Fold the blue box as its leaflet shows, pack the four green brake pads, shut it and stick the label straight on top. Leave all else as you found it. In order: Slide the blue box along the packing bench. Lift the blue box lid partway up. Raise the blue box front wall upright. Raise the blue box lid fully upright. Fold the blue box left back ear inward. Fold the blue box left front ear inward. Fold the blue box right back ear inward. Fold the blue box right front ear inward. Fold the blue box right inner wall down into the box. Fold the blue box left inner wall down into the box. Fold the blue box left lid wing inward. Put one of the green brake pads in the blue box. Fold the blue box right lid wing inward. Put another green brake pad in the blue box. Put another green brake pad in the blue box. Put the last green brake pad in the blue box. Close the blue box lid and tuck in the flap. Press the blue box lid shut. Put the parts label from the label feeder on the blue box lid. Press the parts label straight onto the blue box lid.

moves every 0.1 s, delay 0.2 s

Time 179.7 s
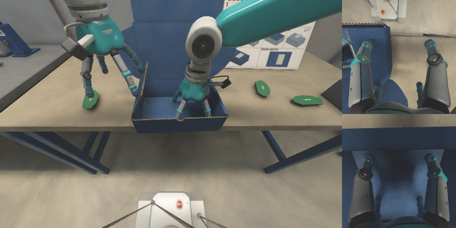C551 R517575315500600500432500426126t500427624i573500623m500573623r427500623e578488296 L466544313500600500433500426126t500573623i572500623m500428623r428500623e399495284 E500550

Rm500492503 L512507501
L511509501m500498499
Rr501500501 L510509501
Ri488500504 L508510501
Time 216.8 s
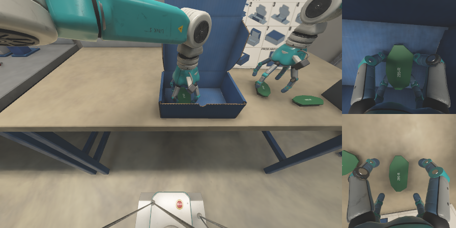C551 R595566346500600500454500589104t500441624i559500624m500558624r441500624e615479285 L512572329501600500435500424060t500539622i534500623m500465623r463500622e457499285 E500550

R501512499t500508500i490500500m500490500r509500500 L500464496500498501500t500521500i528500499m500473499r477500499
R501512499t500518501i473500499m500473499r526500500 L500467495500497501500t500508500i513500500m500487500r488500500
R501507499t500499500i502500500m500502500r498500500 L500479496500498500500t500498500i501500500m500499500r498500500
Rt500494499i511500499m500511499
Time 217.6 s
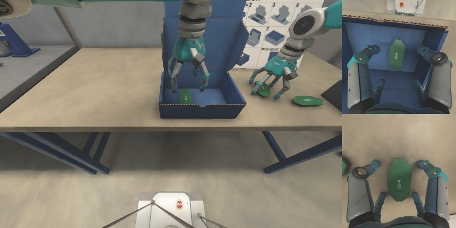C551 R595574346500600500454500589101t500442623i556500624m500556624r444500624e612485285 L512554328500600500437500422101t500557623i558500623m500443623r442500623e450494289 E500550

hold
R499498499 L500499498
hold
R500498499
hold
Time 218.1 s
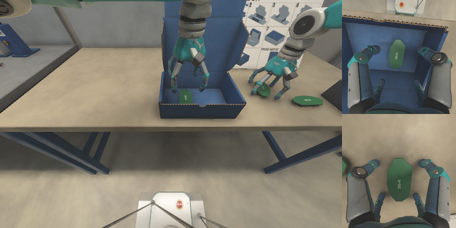C551 R595574346500600500454500589104t500442623i558500623m500559623r442500623e612485285 L512554327500600500437500422101t500557623i557500623m500443623r443500623e450494289 E500550

hold
Rt500506500i495500500m500495500r504500500 L493488487500494500500
L485480474500489500500
Ri495500500m500495500r504500500 L477483470500488500500
Ri495500500m500495500r505500500 L473489471500487500500e464515498
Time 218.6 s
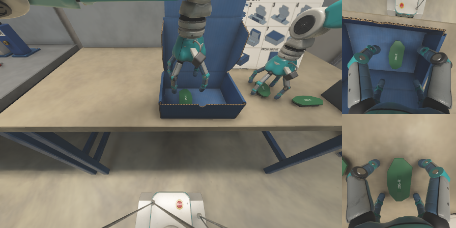C551 R595574346500600500454500589102t500443623i558500623m500558623r443500623e611484285 L510552325500600500440500420100t500557623i557500623m500443623r443500623e447495290 E500550

Ri495500500m500495500 L471493472500487500500
Rt500501500i495500500m500495500r505500500 L470496473499487500500
Rt500503500i495500500m500495500r505500500 L468497475499486501500e465503496
Rt500504500i495500500m500495500r505500500 L467498477499485501500
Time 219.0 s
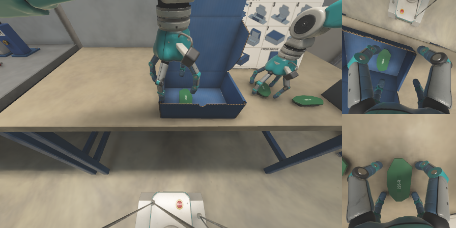C551 R595574346500600500454500589091t500447623i551500623m500552623r448500623e612484285 L500547312501600501456501410100t500557623i557500623m500443623r443500623e431500289 E500550

Rt500504500i495500500m500495500r505500500 L466498479500484500500e463500494
Rt500503500i495500500m500495500r505500500 L465498480500483500500e462494494
Rt500503500i495500500m500495500r505500500 L465498480499484500500
Rt500504500i495500500m500495500r505500500 L465499479499484500500
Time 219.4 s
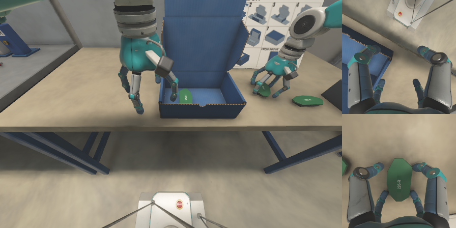C551 R595574346500600500453500589081t500451623i546500623m500546623r454500623e612484285 L485546302501600500478501402100t500557623i557500623m500443623r443500623e415501287 E500550

Rt500505500i495500500m500495500r505500500 L465499479500483500500
Rt500505500i501500500m500495500r505500500 L465498479500484500500
Rt500505500i501500500m500501500r501500500 L465498479499484501500
Rt500505500m500501500r499500500 L465498480499484501500
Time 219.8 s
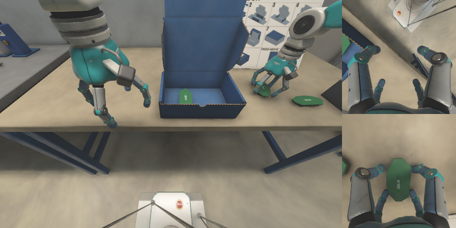C551 R595574346500600500453500589072t500456623i541500623m500541623r459500623e612485285 L470547293501600500504500400100t500557623i557500623m500443623r443500623e399501280 E500550

Rt500505500 L466499480500484500500
Rt500509499i485500498m500483497r516500497 L469499482500485500500
Rt500519495i469500491m500468490r531500490 L481499489500491500500
Rt500527489i459500482m500459481r540500482 L494498496500497500500
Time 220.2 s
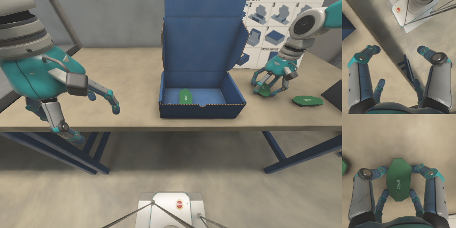C551 R595574346500600500453500589068t500461623i542500623m500542623r459500623e612485285 L454547284501600500528500404100t500557623i557500623m500443623r443500623e384501270 E500550

Ri462500483m500463483r537500483
Rt500521492i469500486m500468485
Rr533500485
hold
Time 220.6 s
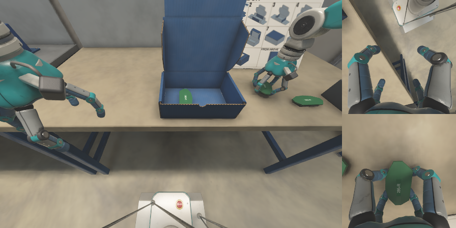C551 R595575346500600500454500589052t500467621i533500622m500533622r466500622e611485285 L449547281501600500536500407100t500557623i557500623m500443623r443500623e379500266 E500550

R500496499
hold
hold
hold
R498483498500499500500
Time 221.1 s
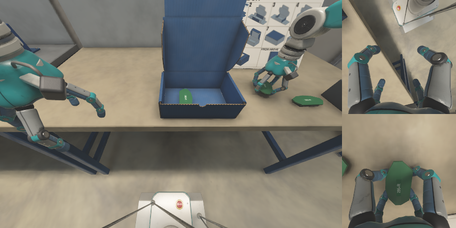C551 R595574346500600500454500589052t500467621i533500622m500533622r466500622e612484285 L449547281500600500536500407100t500557623i557500623m500443623r443500623e379500266 E500550

R495470495500498500500
R493466492500498500500
R490470488500497500500e512477496
R487473486500496500500
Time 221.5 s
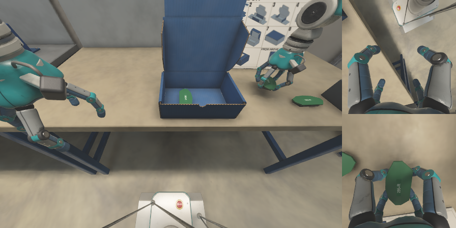C551 R594567345500600500452500588052t500467621i533500622m500533622r466500622e615480284 L449547281500600500536500407100t500557623i557500623m500443623r443500623e379500266 E500550

R484476482500496500500
R483478480500496500500
R482479481500496500500
R479484481500495500500
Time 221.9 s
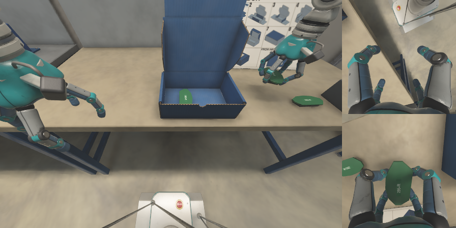C551 R588556338500600500447500585052t500467621i533500622m500533622r466500622e620471282 L449547281500600500536500407100t500557623i557500623m500443623r443500623e379500266 E500550

R476488481500494500500
R475492481500494500500
R474494482500494500500
R474495482499494501500e494495505
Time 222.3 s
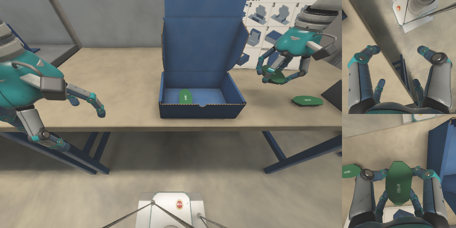C551 R578551330500600500440500580052t500467621i533500622m500533622r466500622e622466280 L449547281500600500536500407100t500557623i557500623m500443623r443500623e379500266 E500550

R473495482499494501500 Le500502500
R471495485500495500500
R470497488500496500500
R469495495500497500500e483499513
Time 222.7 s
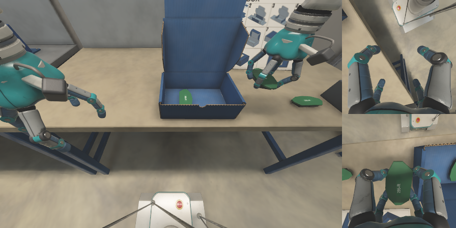C551 R567550322500600499433500574052t500467621i533500622m500533622r466500622e620465282 L449547281501600500536500407100t500557623i557500623m500443623r443500623e379500266 E500550

R469497497500497500500
R468498499
R468498500500498500500
R468498500500498500500
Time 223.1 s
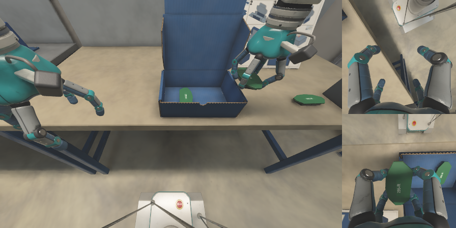C551 R553548320500600500430500571052t500467621i533500622m500533622r466500622e613465287 L449545282501600500536500407100t500557623i557500623m500443623r443500623e379500266 E500550

R468497501
R470498507501499500500
R474501512e473504510
R484508517
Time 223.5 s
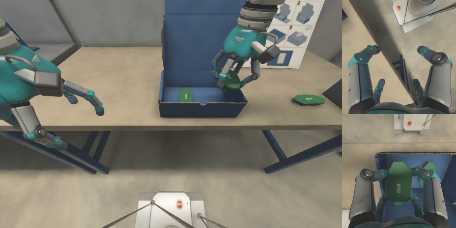C551 R539548320500600499428500570052t500467621i533500622m500533622r466500622e602467293 L449545282500600500536500407100t500557623i557500623m500443623r443500623e379500266 E500550

R494515519i469501485r533501485
R500523511i469501485r533501485 L500499499
R501527504i469501485r533501485
R500529500i469501486m499467484r533501485
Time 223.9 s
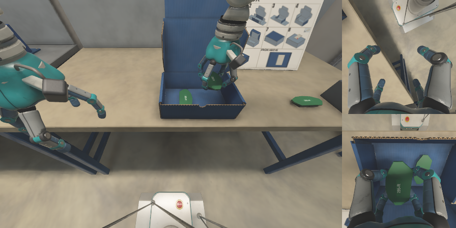C551 R533556328500600500428500569052t500467621i533500622m500533622r466500622e592473296 L449547281500600500536500407100t500557623i557500623m500443623r443500623e379501266 E500550

R500527499
R500515499
R500503499
hold
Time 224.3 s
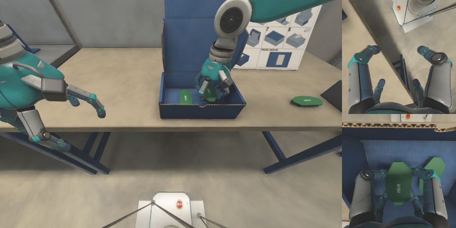C551 R533569328500600500428500569052t500467621i533500622m500533622r466500622e589482295 L449547281501600500536500407100t500557623i557500623m500443623r443500623e379501265 E500550

Ri469501486m499468485r533501486
Ri469501486m499468485r533501486
Ri469501486m499468484r533501485
R500498499i469501486m499468484r533501485
Ri469501486m499468485r533501486
Ri469501486m499468485r533501486
Ri469501486m499468484r533501485
Ri469501486m499468484r533501485
Ri469501486m499468485r533501486
R500500500i469502486m499468485r533501486
R500504500i469502486m499468484r533501485
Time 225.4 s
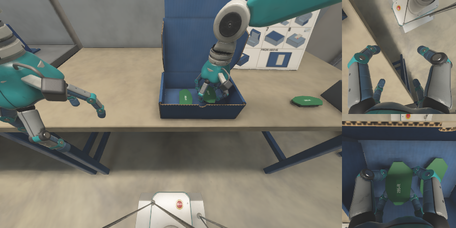C551 R533570328500600500428500569052t500467621i533500622m500533622r466500622e589483295 L449547282500600500536500407100t500557623i557500623m500443623r443500623e379501265 E500550

R500508499i469502486m499468484r533501485
R500509499i469502486m499468485r533501486e496505500
R501507499i469502486m499468485r533501486
Ri469502486m499468484r533501485
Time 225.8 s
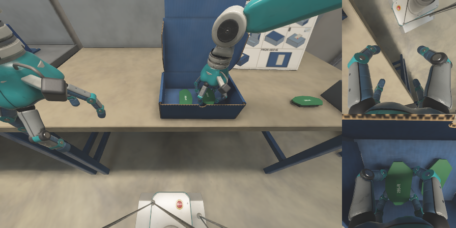C551 R533573328500600500428500569052t500467621i533500622m500533622r466500622e588485295 L449547281501600500536500407100t500557623i557500623m500443623r443500623e379501265 E500550

Ri469502486m499468484r533501485
Ri469502486m499468485r533501486
Ri469502486m498468485r533501486
R500498499t500511497i483501495m499482494r518501495
Rt500499500i499500500m500499500r501500500
Rt500499500i501500500m500501500r499500500
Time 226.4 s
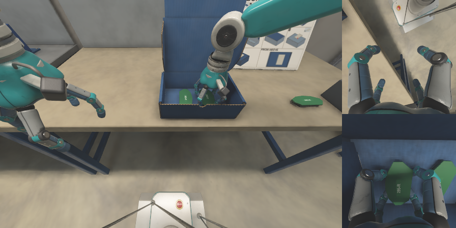C551 R533574328500600500428500569052t500467621i533500622m500533622r466500622e587486295 L449547282501600500536500407100t500557623i557500623m500443623r443500623e379501266 E500550

Rt500498500i502500500m500502500r498500500
Rt500498500i503500500m500503500r498500500
Rt500493500i508500500m500509500r493500500
Rt500482500i519500500m500520500r483500500
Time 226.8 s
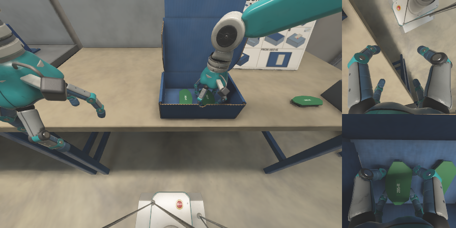C551 R533575328500600500428500569057t500464622i535500622m500535622r463500622e587486295 L449547282500600500536500407100t500557623i557500623m500443623r443500623e379501266 E500550

Rt500479500i522500500m500523500r479500500
Rt500489500i513500500r485500500
Rt500498500i503500500m500504500r496500500
Rm500497500r502500500
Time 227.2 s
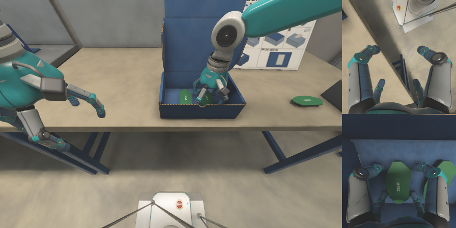C551 R533574328500600500428500569091t500447622i552500623m500552623r449500623e587486295 L449547282501600500536500407100t500557623i557500623m500443623r443500623e379501266 E500550

Rt500502501
hold
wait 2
R500481499
R500465499
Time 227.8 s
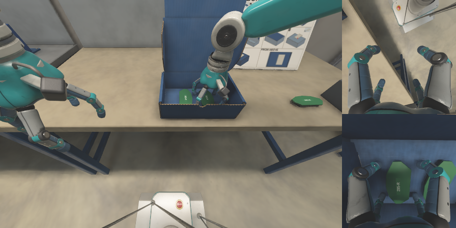C551 R533574328500600500428500569095t500446623i555500623m500555623r445500623e587486295 L449547282501600500536500407100t500557623i557500623m500443623r443500623e379501266 E500550

R500459500
R500462496e509475502
R504468487
R509476476499501500500
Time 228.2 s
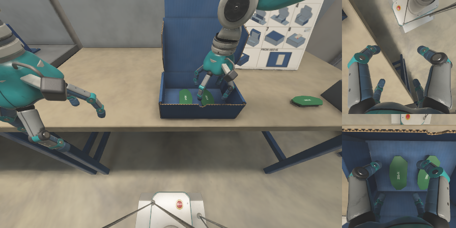C551 R533561328500600500428499569095t500446623i555500623m500555623r445500623e591479296 L449547282501600500536500407100t500557623i557500623m500443623r443500623e379501266 E500550

R518484473499503500500
R526491475500506500500
R532496485500510500500
R535497495500514500500
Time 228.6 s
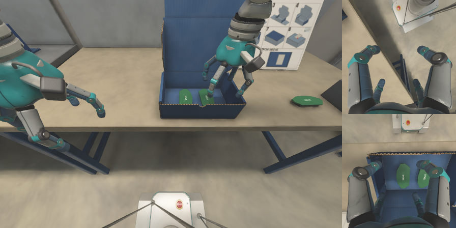C551 R539552319500600500430500572095t500446623i555500623m500555623r445500623e599471294 L449547282501600500536500407100t500557623i557500623m500443623r443500623e379500266 E500550

R535497499500516500500e525493486
R535498500499516500500
R535498500499516500500
R535498501500516500500
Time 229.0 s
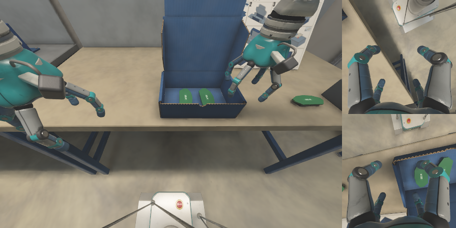C551 R554551317500600500447500585095t500446623i555500623m500555623r445500623e612467288 L449546282501600500536500407100t500557623i557500623m500443623r443500623e379500266 E500550

R532499502500516500500
R529499504500516500500
R528499504500516500500
R528499504500516500500e511495489
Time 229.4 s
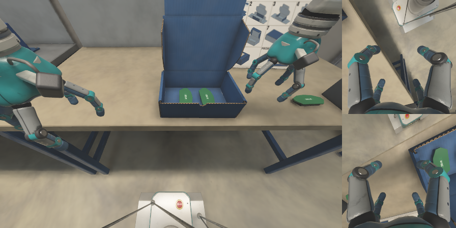C551 R569551318499600500470500595095t500446623i555500623m500555623r445500623e622465281 L449546282501600500536500407100t500557623i557500623m500443623r443500623e379500266 E500550

R528500505500516499500
R528500505500516499500
R528500504500516500500
R528499504500515500500
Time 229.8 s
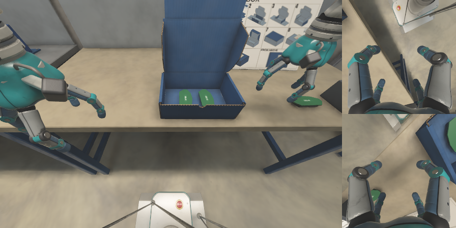C551 R581553320500600500494500600095t500446623i555500623m500555623r445500623e627465276 L449547281500600500536500407100t500557623i557500623m500443623r443500623e379501266 E500550

R528500504500516500500
R528500505501516500500
R530501505500516500500
R533502505500516500500
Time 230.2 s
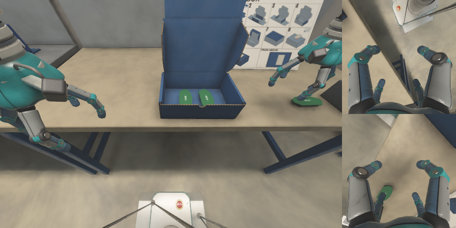C551 R594553323500600500519500598095t500446623i555500623m500555623r445500623e631465272 L449547281501600500536500407100t500557623i557500623m500443623r443500623e379501266 E500550

R534503505500516500500
R534503505500516500500
R534502505500516500500e503500496
R534504505500515499500
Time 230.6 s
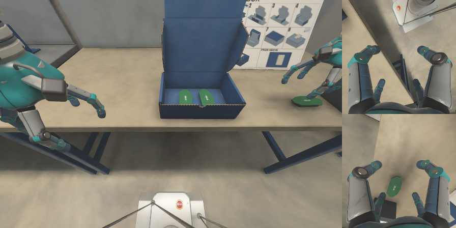C551 R608555325499600499542501591095t500446623i555500623m500555623r445500623e634466268 L449547282501600500536500407100t500557623i557500623m500443623r443500623e379501266 E500550

R533510505501514499500
R529515504500512500500
R517510502
R506502500500502500500
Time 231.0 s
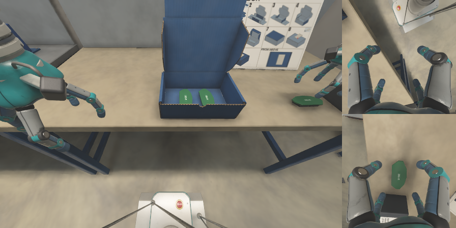C551 R623559328500600500561500579095t500446623i555500623m500555623r445500623e635468267 L449547282501600500536500407100t500557623i557500623m500443623r443500623e379500266 E500550

hold
hold
R503507500501501500500
R505515500501502500500
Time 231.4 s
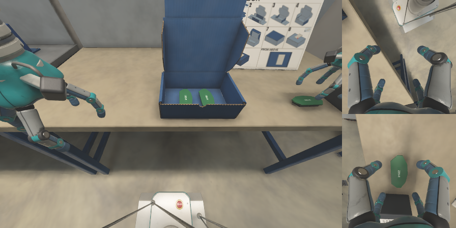C551 R626561329499600499564501576095t500446623i555500623m500555623r445500623e634470267 L449547282501600500536500407100t500557623i557500623m500443623r443500623e379500266 E500550

R505519500500502500500
R504518500500502500500
R502518500
R501517500
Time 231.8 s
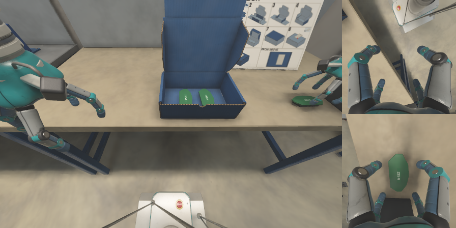C551 R628568329499600500567501575095t500446623i555500623m500555623r445500623e633474268 L449547282501600500536500407100t500557623i557500623m500443623r443500623e379500266 E500550

R500510499
R500502499
hold
hold
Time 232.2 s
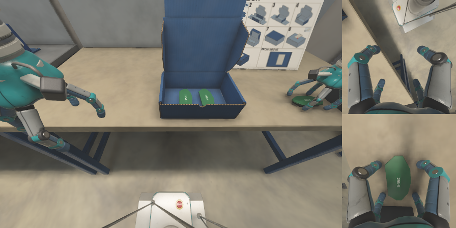C551 R628574329499600500567501574095t500446623i555500623m500555623r445500623e631479269 L449547282501600500536500407100t500557623i557500623m500443623r443500623e379501266 E500550

Rt500503500i494500501m500494501r506500501
hold
Ri494500500r506500500
Rt500502500i496500500m500496500r505500500
Rt500502500i496500500m500496500r505500500
Rt500503500i495500500m500496500r505500500
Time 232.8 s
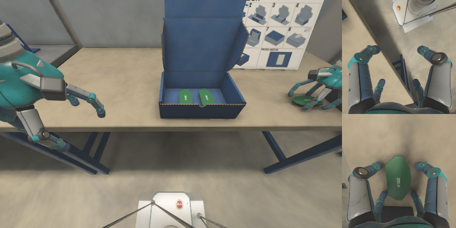C551 R628574329499600500567501574087t500449623i549500623m500549624r451500623e631479269 L449547282501600500536500407100t500557623i557500623m500443623r443500623e379500266 E500550

Rt500504500i495500500m500496500r505500500
Ri495500500m500496500r505500500
Rt500504500i495500500m500495500r505500500
Rt500505500i495500500m500495500r499500500
Rt500505500i495500500m500495500r499500500
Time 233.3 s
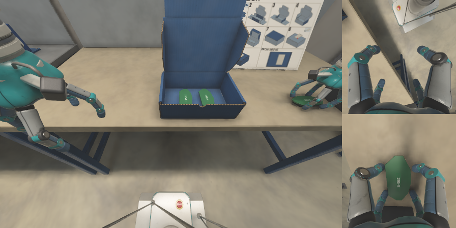C551 R628574329499600500567501574078t500453623i543500623m500544624r457500623e631479269 L449547282501600500536500407100t500557623i557500623m500443623r443500623e379500266 E500550

Rt500505500i495500500m500495500
Rt500500499i499500500m500494500
Rt500506499i491500498m500491498r509500499
Rt500518496i476500492m500477492r525500493
